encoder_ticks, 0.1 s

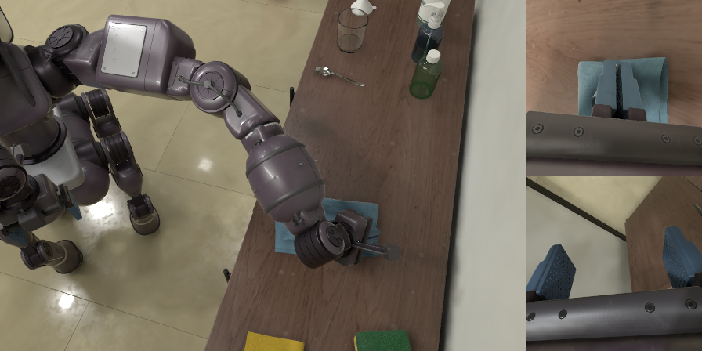R joints 135 35 -54 112 -83 112 -72, 587 75 956, 0 0 -100, 0 100 0, 94. L joints -40 142 65 49 -112 83 43, 858 624 837, -6 76 -65, 48 -55 -68, 3. Torso joints 11. Camera 1108 295 1691, -48 20 -85, 47 88 -5
3582,2443,1431,3320,1102,3327,1225,94,1592,3665,2793,2607,777,2991,2533,3,11

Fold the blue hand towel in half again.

3582,2443,1431,3320,1102,3327,1225,94,1597,3661,2790,2618,770,2974,2521,5,11
